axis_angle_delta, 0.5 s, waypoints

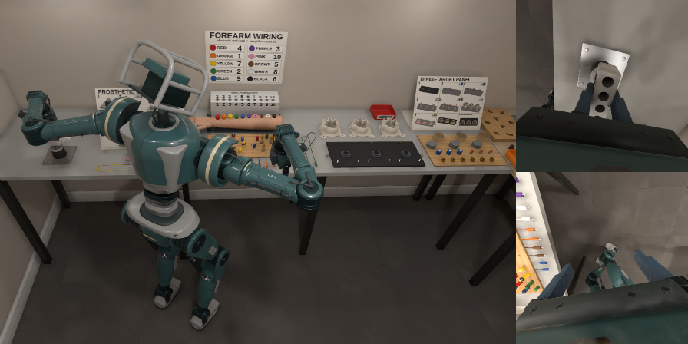R 290 -343 1023, 0 0 -100, -71 -70 0, 110. L 42 709 928, 0 1 -100, 85 53 0, 30. Base. Camera -762 -721 2120, 65 29 -71, 46 -88 6

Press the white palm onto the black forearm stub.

right position: 0.0 0.0 0.0
left position: 0.1 -0.1 -1.1; rotation: -0.95 -0.30 -0.06 0.2; gripper: 0.1
base: 0.0 0.0 0.0
